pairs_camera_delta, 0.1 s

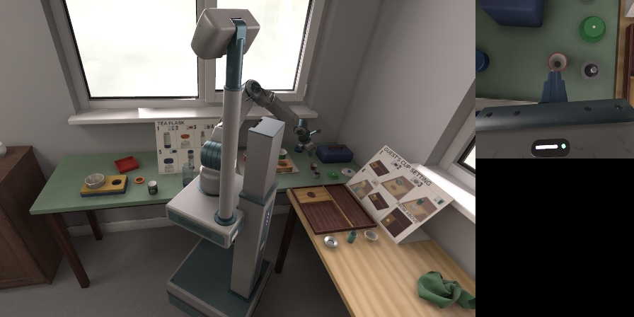R 434 -23 1519, 41 65 64, 33 55 -77, 0. Base. Camera 917, 7 -82 -56

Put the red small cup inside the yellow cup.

position x=+7 y=+9 z=+10 rotation rx=+0.2 ry=+0.4 rz=-0.6 | base forward=+0 left=+0 turn_left=+0.0
